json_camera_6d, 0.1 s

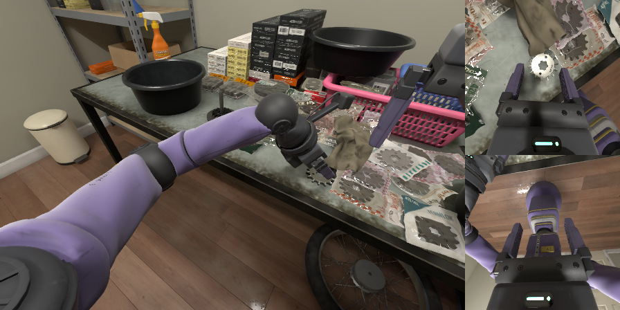R 184 -7 177, 0 73 68, 83 37 -41, 68. L 183 16 400, 65 44 62, 24 66 -72, 57. Camera 329, 0 -73 -68
{"right": {"position": [0.184, -0.007, 0.177], "rotation": [0.551, -0.567, 0.612, 0.834, 0.372, -0.407], "gripper": 0.068}, "left": {"position": [0.183, 0.016, 0.400], "rotation": [0.722, -0.614, -0.319, 0.242, 0.655, -0.716], "gripper": 0.057}}

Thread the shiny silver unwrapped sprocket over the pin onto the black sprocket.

{"right": {"position": [0.184, -0.007, 0.177], "rotation": [0.551, -0.568, 0.611, 0.834, 0.373, -0.407], "gripper": 0.068}, "left": {"position": [0.181, 0.028, 0.407], "rotation": [0.722, -0.612, -0.324, 0.241, 0.661, -0.711], "gripper": 0.057}}
